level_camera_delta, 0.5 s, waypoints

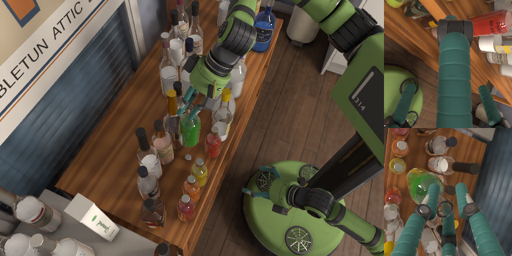R -13 635 414, -46 86 -23, -77 -52 -38, 24. L 212 947 327, -56 68 46, -53 -73 44, 100. Camera 1071, 0 87 50, 100 0 0

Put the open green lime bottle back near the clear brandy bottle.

R349489609500477501476 L501500500
